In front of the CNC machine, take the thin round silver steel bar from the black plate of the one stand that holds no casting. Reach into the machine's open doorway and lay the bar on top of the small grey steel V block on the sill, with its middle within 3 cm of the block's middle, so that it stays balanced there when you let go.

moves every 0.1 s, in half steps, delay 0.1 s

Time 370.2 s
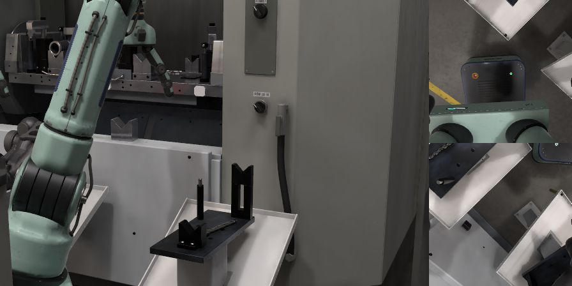C512 R450553644500600500406500467152t500408677i515590678m485590678e453493556 L352551620500600500594500534152t500592677i515409678m485409678e310494543

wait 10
R501502498t500504500i500497500m500497500
R502504497500502500500t500507500i500493500m500493500
R505508497500504500500t500510500i500490500m500490500
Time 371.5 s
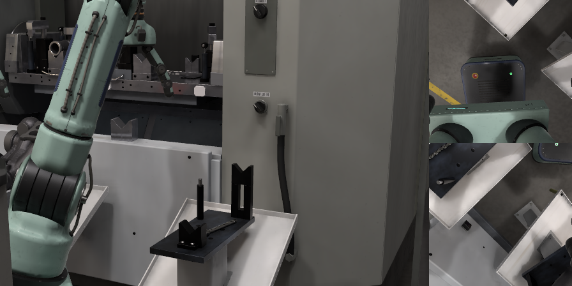C512 R450553644500600500406500466152t500409677i515589678m485589678e453493556 L352551620500600500594500534152t500592677i515409678m485409678e310494543

R507510495500506500500t500510500i500490500m500490500
R512514494500508500500t500509500i500490500m500490500
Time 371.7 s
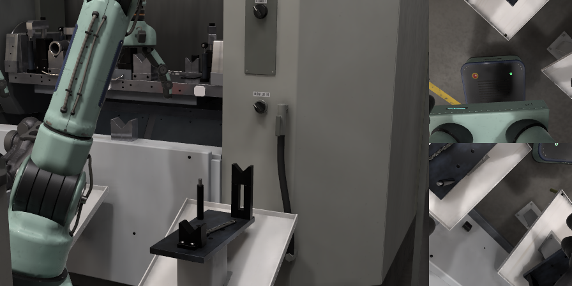C512 R450554644500600500405500468145t500416677i515583679m485583679e453493555 L352551620500600500594500534152t500592677i515409678m485409678e310494543

R516518492500510500500t500507499i500490499m500490499
R520520491500512500500t500506499i500490499m500490499
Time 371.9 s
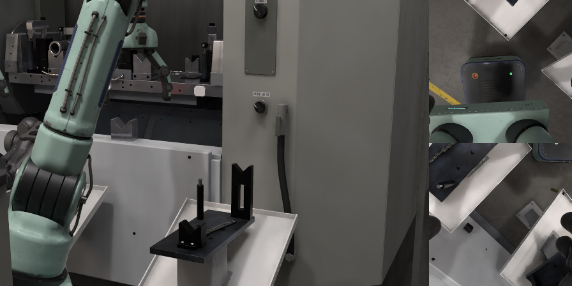C512 R451556643500600500404500471132t500422677i515576679m485576679e453493555 L352551620500600500594500534152t500592677i515409678m485409678e310494543

R522522489500512500500t500506500i500490500m500490500
R524524489500514500500t500507500i500490500m500490500
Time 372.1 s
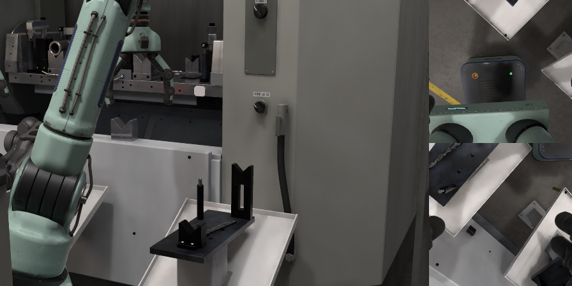C512 R453558642500600500403500475121t500426677i515569678m485569678e453493554 L352551620500600500594500534152t500592677i515409678m485409678e310494543

R527526488500516500500t500508500i500489500m500489500
R530530485500516500500t500508500i500488500m500488500
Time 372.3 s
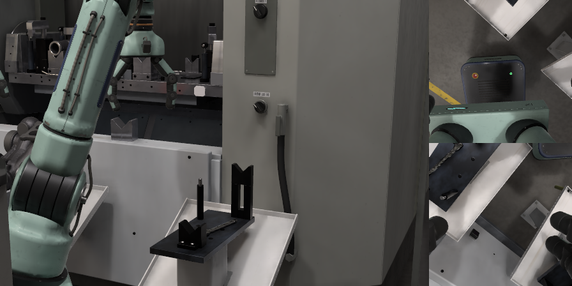C512 R456560641500600500402500479111t500430677i515564678m485564678e453492552 L352551620500600500594500534152t500592677i515409678m485409678e310494543

R529530482500516500500t500508500i500488500m500488500
R531532481500518500500t500508500i500488498m500488498
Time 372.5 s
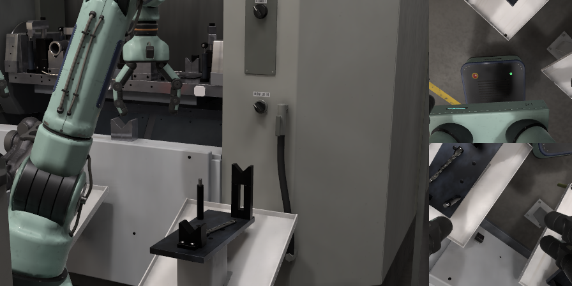C512 R459564640500600500401500485099t500435677i515557678m485557678e454492551 L352551620500600500594500534152t500592677i515409678m485409678e310494543

R529536482500520500500t500509500i500489493m500489493
R529538482500520500500t500509500i500489488m500489488
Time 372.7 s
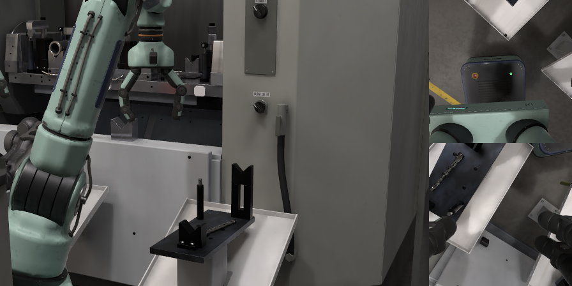C512 R462567638500600500400500492087t500440677i515549678m485549678e454492549 L352551620500600500594500534152t500592677i515409678m485409678e310494543

R531538481501520498500t500509500i500490485m500490485
R532538479501520498500t500509496i500490489m500490489
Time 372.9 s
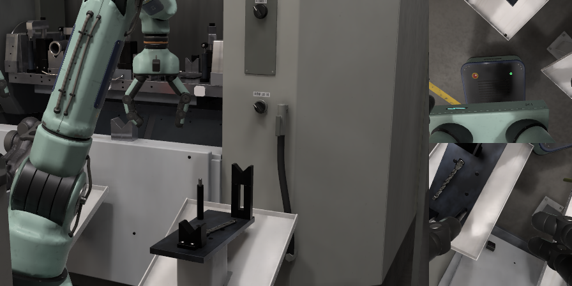C512 R465571636499600500400499499073t500445677i515541671m485541671e454492548 L352551620500600500594500534152t500592677i515409678m485409678e310494543

R535538479500520500500t500510491i500490494m500490494
R536540480500522500500t500511486i500497498m500497498
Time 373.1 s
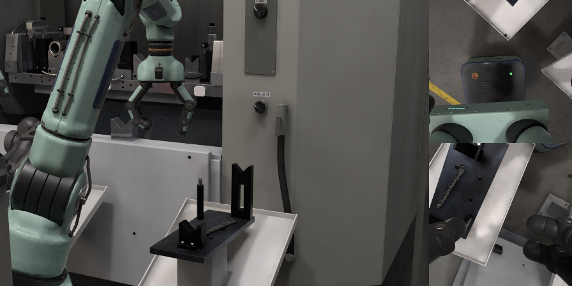C512 R468575634500600500400500507061t500451676i515534662m485534662e454492547 L352551620500600500594500534152t500592677i515409678m485409678e310494543

R536542483500522500500t500510486i500497499m500497499
R538542484501520498500t500510491i500497500m500497500
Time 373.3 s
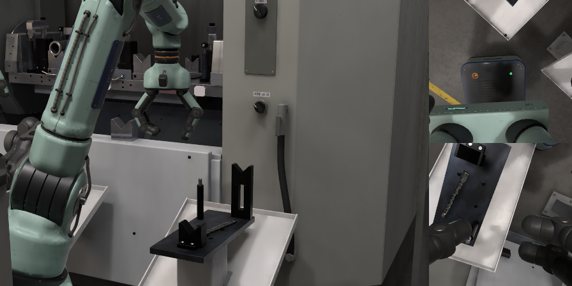C512 R472580631500600500401500515048t500459668i515530660m485530660e454492546 L352551620500600500594500534152t500592677i515409678m485409678e310494543

R538544484500520500500t500508496
R534544483500522500500t500504501i500499500m500499500
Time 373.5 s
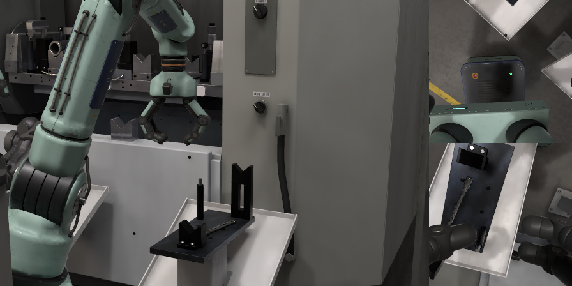C512 R476584630500600500402500522041t500465660i515529660m485529660e454492547 L352551620500600500594500534152t500592677i515409678m485409678e310494543

R531544484500520500500t500498502i500497499m500497499
R529542482501520498500t500495500i500499500m500499500
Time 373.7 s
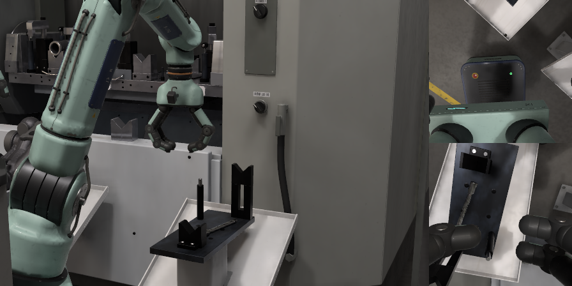C512 R480589628499600500405500530036t500469659i515527660m485527660e455493547 L352551620500600500594500534152t500592677i515409678m485409678e310494543

R528542481501520498500t500499498
R528540481500518500500t500504498
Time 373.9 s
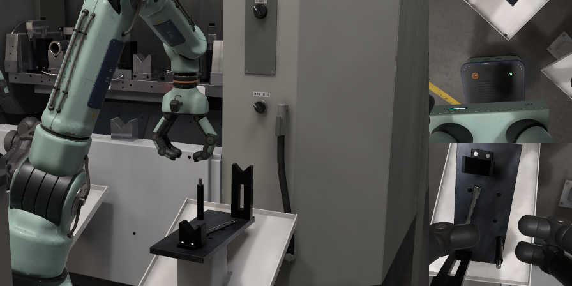C512 R483594626500600500407500537037t500467660i515526660m485526660e455493548 L352551620500600500594500534152t500592677i515409678m485409678e310494543

R527542483500516500500t500502499
R527540486500516500500t500502500
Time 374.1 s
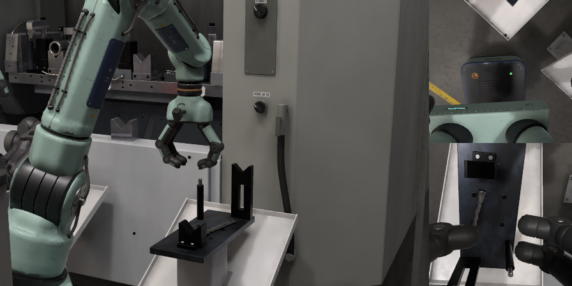C512 R486598624500600500410500543036t500467659i515526660m485526660e455493549 L352551620500600500594500534152t500592677i515409678m485409678e310494543

R524538486501516498500t500502500i500499500m500499500
R523536487501514498500t500506498i500496498m500496498
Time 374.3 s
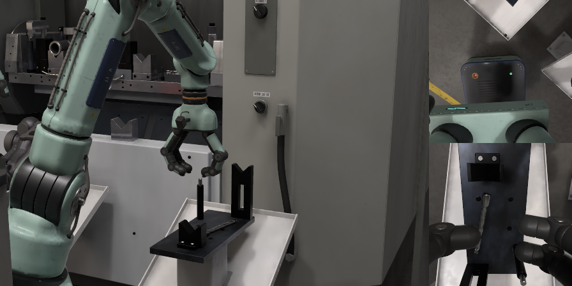C512 R489602623499600500412500548035t500469658i515526660m485526660e456493551 L352551620500600500594500534152t500592677i515409678m485409678e310494543

R520536488500512500500t500503500i500501500m500501500
R516534490500510500500i500501500m500501500
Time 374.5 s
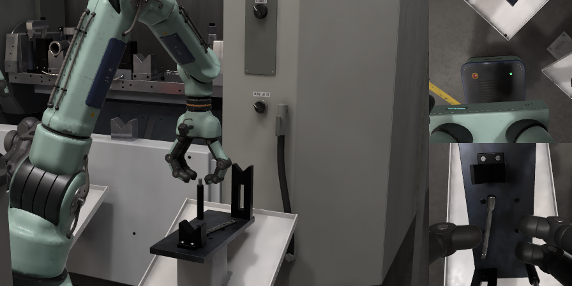C512 R491606621500600500415500553032t500471658i515525660m485525660e456493552 L352551620500600500594500534152t500592677i515409678m485409678e310494543

R515534491500510500500i500502501m500502501
R512532494501508498500
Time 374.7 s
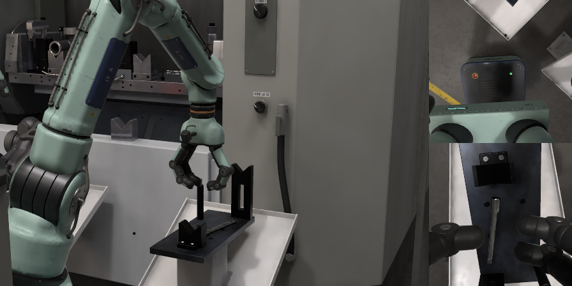C512 R493610620499600500417500556031t500472658i515526660m485526660e457494554 L352551620500600500594500534152t500592677i515409678m485409678e310494543

R508530496
R504526498500502500500
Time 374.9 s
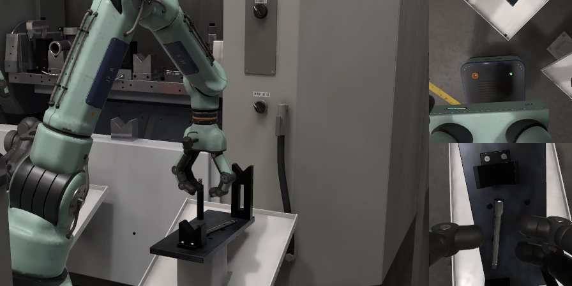C512 R495614620500600500419500559031t500472659i515526660m485526660e457494556 L352551620500600500594500534152t500592677i515409678m485409678e310494543

R501524498500502500500
R500522500
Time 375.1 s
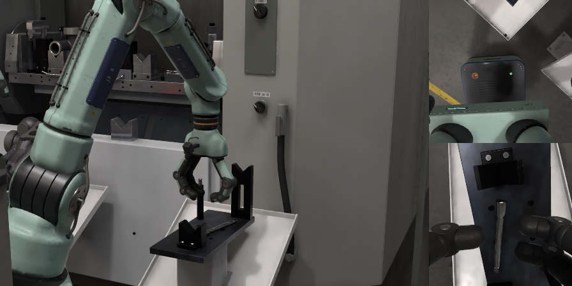C512 R495617619500600500420500560031t500472659i515526660m485526660e458495558 L352551620500600500594500534152t500592677i515409678m485409678e310494543

R497518500
R499514502
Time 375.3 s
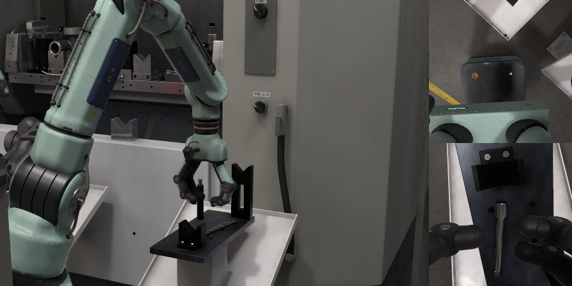C512 R495619619500600500420500560031t500472659i515526660m485526660e458495559 L352551620500600500594500534152t500592677i515409678m485409678e310494543

R500512500
R500508500
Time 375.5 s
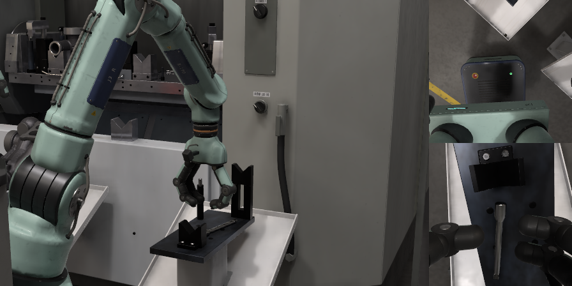C512 R495621619500600500420500560031t500472659i515526660m485526660e458496560 L352551620500600500594500534152t500592677i515409678m485409678e310494543

R500504500
hold
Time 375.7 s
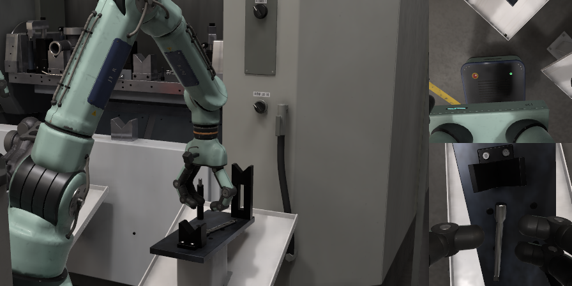C512 R495622619500600500420500560031t500472659i515526660m485526660e458496561 L352551620500600500594500534152t500592677i515409678m485409678e310494543

hold
hold
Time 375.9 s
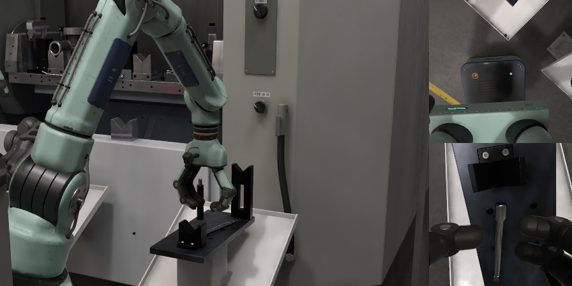C512 R495622619500600500420500560031t500472659i515526660m485526660e458496561 L352551620500600500594500534152t500592677i515409678m485409678e310494543

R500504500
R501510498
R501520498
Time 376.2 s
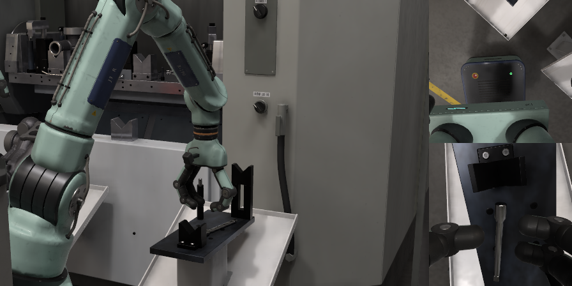C512 R495622620500600500420500560031t500472659i515526660m485526660e459496561 L352551620500600500594500534152t500592677i515409678m485409678e310494543

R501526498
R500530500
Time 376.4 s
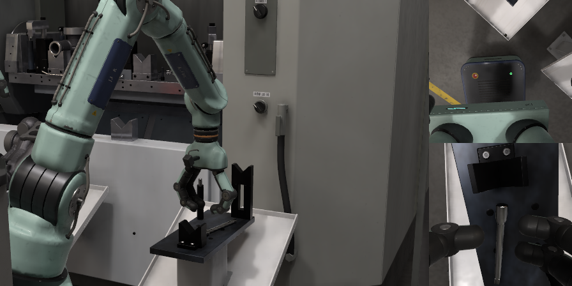C512 R495624619500600500420500560031t500472659i515526660m485526660e459496563 L352551620500600500594500534152t500592677i515409678m485409678e310494543

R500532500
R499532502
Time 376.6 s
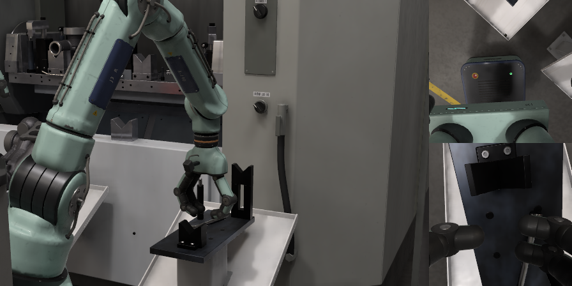C512 R495627619500600500420500560031t500472659i515526660m485526660e459497565 L352551620500600500594500534152t500592677i515409678m485409678e310494543

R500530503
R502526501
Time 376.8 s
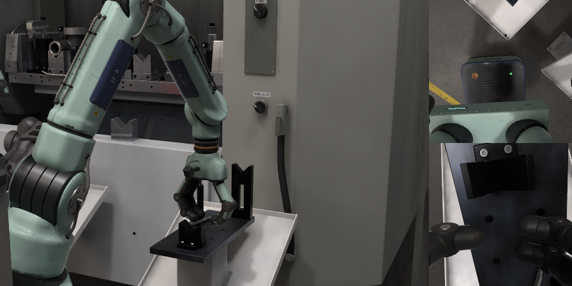C512 R495631619500600500420500560031t500472659i515526660m485526660e460498568 L352551620500600500594500534152t500592677i515409678m485409678e310494543

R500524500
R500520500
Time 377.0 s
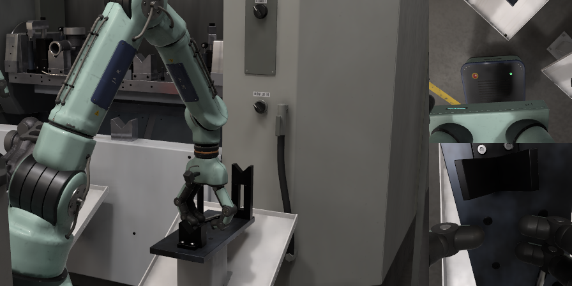C512 R495634620500600500420500560031t500472659i515526660m485526660e461499570 L352551620500600500594500534152t500592677i515409678m485409678e310494543

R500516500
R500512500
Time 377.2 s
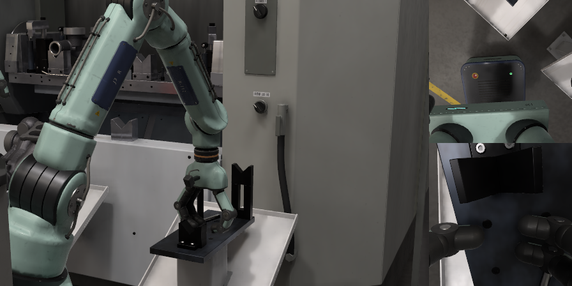C512 R495636620500600500420500560031t500472659i515526660m485526660e461500572 L352551620500600500594500534152t500592677i515409678m485409678e310494543

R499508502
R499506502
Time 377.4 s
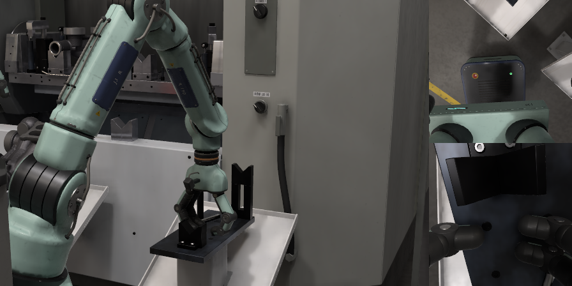C512 R495638620500600500420500560031t500472659i515526660m485526660e462500573 L352551620500600500594500534152t500592677i515409678m485409678e310494543

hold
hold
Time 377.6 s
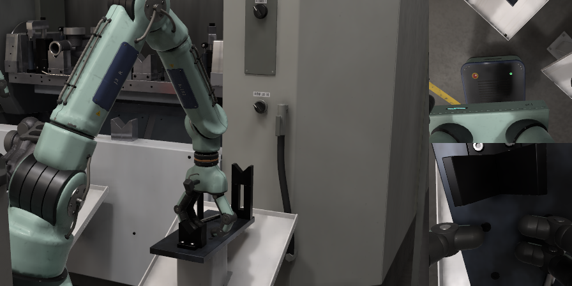C512 R495638620500600500420500560031t500472659i515526660m485526660e462501573 L352551620500600500594500534152t500592677i515409678m485409678e310494543

hold
R501492498
R501482498
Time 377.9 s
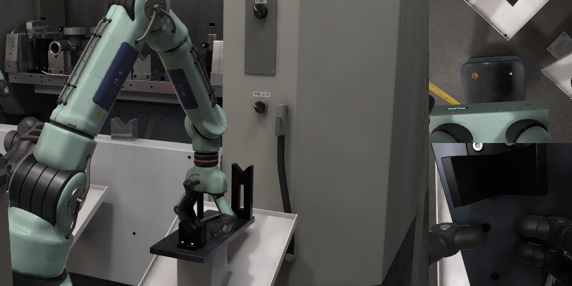C512 R495638620500600500420500560031t500472659i515526660m485526660e462501573 L352551620500600500594500534152t500592677i515409678m485409678e310494543

R499470502
R493464505500502500500
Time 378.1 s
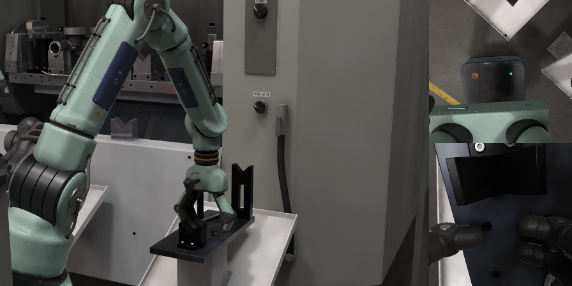C512 R495637620500600500420500560031t500472659i515526660m485526660e461500572 L352551620500600500594500534152t500592677i515409678m485409678e310494543

R487466510500504500500
R479472517500506500500
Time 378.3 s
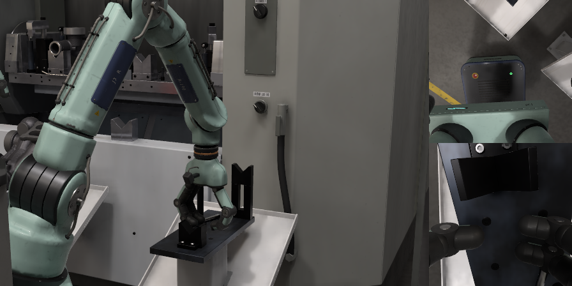C512 R495633620500600500420500560031t500472659i515526660m485526660e460499569 L352551620500600500594500534152t500592677i515409678m485409678e310494543

R471482523500508500500
R468490528499510502500
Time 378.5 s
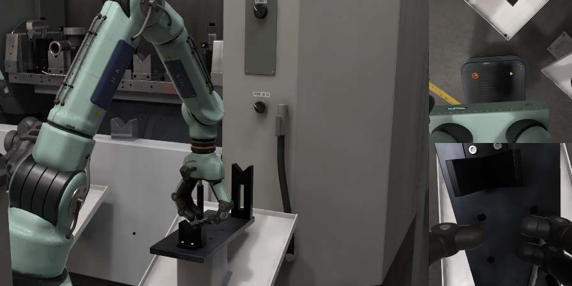C512 R493630622500600501422500562031t500472659i515526660m485526660e460498567 L352551620500600500594500534152t500592677i515409678m485409678e310494543

R465496531499510502500
R465500531500512500500
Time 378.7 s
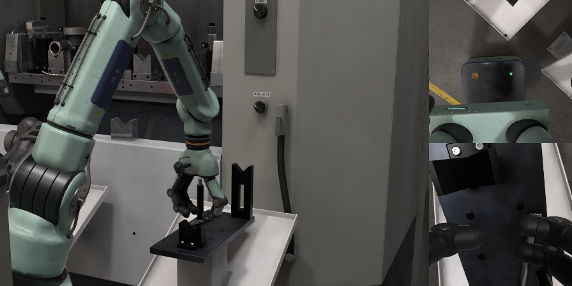C512 R490629625500600500424500565031t500472659i515526660m485526660e459498568 L352551620500600500594500534152t500592677i515409678m485409678e310494543

R469504526500510500500
R478508518500506500500
